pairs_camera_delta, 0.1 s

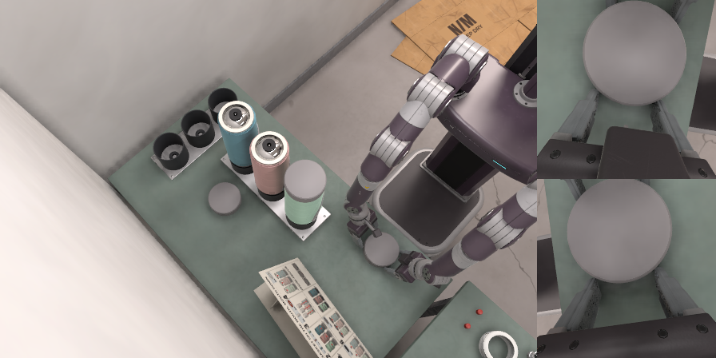R 349 202 1571, 34 59 73, -71 67 -22, 72. L 442 290 1535, -26 4 96, 71 -67 22, 72. Base. Camera 1574, -4 -35 -94

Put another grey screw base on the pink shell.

R: position x=+1 y=+1 z=+0 rotation rx=+0.0 ry=+0.1 rz=+0.0 grip=-1 | L: position x=-2 y=-2 z=+1 rotation rx=+0.0 ry=-0.1 rz=+0.1 grip=-1 | base forward=+0 left=+0 turn_left=+0.0
